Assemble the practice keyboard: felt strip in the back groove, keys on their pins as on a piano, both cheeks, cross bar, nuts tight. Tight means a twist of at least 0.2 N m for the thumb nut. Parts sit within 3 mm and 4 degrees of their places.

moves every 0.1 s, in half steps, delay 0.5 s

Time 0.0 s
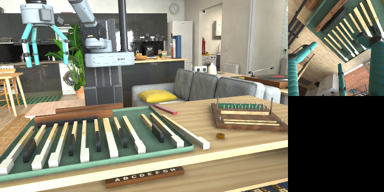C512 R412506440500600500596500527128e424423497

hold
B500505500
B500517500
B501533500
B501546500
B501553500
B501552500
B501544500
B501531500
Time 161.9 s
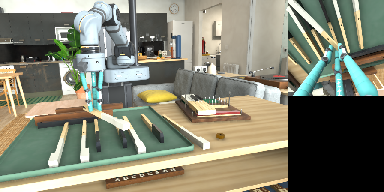C512 R457546444500600499425499434020e466455501

R550496519503464500500
R550496519501464501500
R549494521500464500500
R552494521501464499500
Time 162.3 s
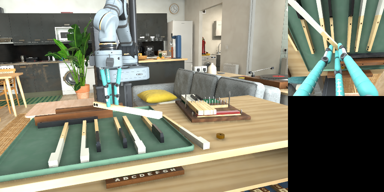C512 R471544451500600499447499415020e474450506

R552494521501464499500
R550496519501462499500
R547494520500462500500
R546494518500464500500
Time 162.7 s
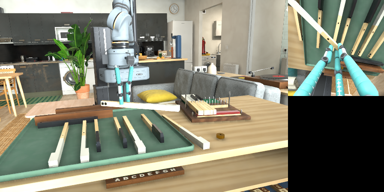C512 R480544455499600500469500405020e479448509

R549494518500464500500
R552496518501464499500
R552498518501464499500
R549498518499464499500
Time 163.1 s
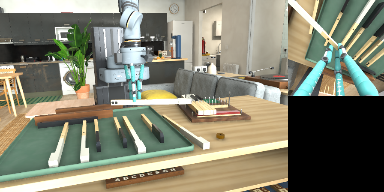C512 R493542459500600500501500400020e487445513

R550496519499462499500
R549494521500464500500
R549494518500464500500
R547494517501464499500
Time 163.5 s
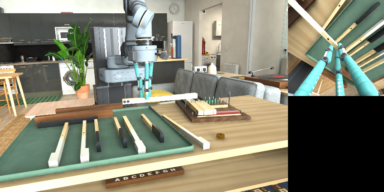C512 R504542463500600501528501404020e492444515

R547492517501464499500
R550494517500464500500
R554494518500462500500
R555494521500462500500
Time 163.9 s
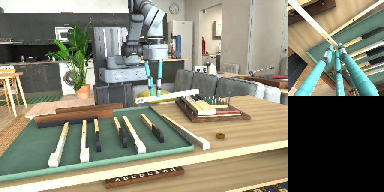C512 R515541467500600500554500416020e498443519

R555496521501464499500
R563498523501464499500
R572500526499464499500
R582500530499462499500
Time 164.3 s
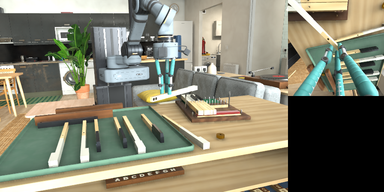C512 R526539471500600500576500435020e503443520

R585500532500462500500
R586500528501464499500
R586500528501464499500
R585500529501464499500
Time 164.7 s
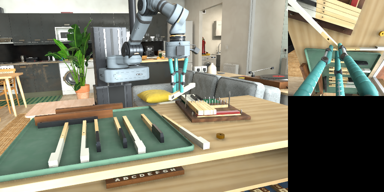C512 R537539475500600500589500455020e508445522

R582502530499466499500
R562508519499476499500
R539514509501486499500
R518520501
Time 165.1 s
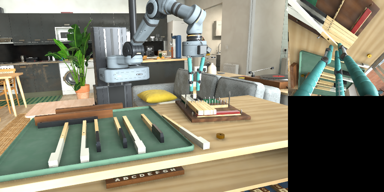C512 R556539481500600501598501482020e519449524

R508526500
R504528501499500499500
R501528501
R500520500
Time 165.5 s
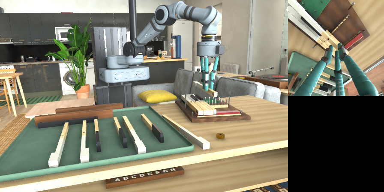C512 R572540486499600500600501504020e529456526

R499512499
R499506499
hold
hold
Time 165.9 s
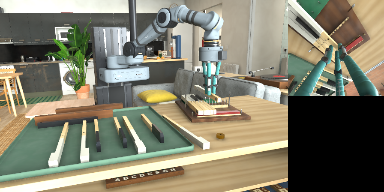C512 R574547486500600500600500505020e532460525

hold
hold
R499500499
R499502499
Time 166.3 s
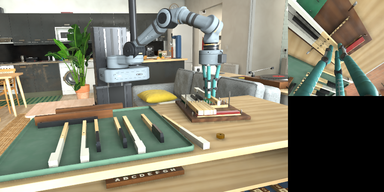C512 R574548486500600500600500505020e532460525

R499502499
R499502499
R499504499
R499504501
R500504500
R501504501
R500506500
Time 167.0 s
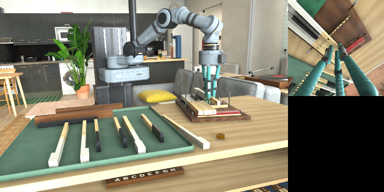C512 R573549486500600500600500505020e532460525

R500504500
R500504500
R500504500
R499504501
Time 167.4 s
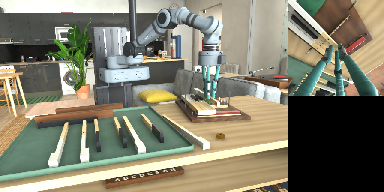C512 R573550486500600500600500505020e532461524

R500502503
R501502501
hold
hold
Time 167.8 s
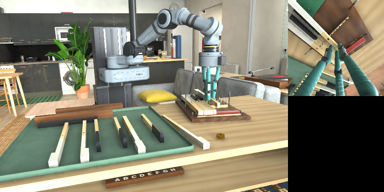C512 R573551486500600500600500505020e532461524

hold
hold
hold
R500500500497500500500
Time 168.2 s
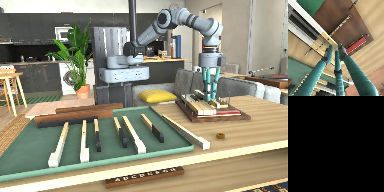C512 R573552486500600500600500505020e532461524

R499504501
R499506501494500500500
R499508501494502500500
R500508503
R500506503
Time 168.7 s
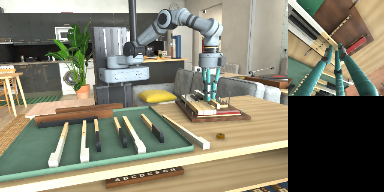C512 R573552486500600500600500505020e532461524

R500508500
R499508499
R500506497499500499500
R501504499
